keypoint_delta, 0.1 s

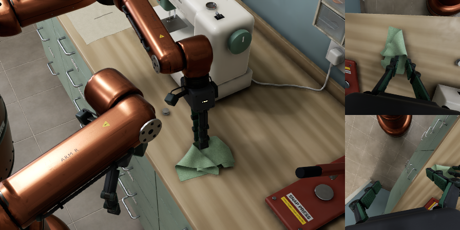R -110 799 517, 0 100 0, 27 0 96, 138. L 65 953 756, 8 97 -22, -34 23 91, 25. Camera 1861, -1 75 66, 100 1 0

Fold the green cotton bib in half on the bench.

R500500500 L501467503498500504498502504
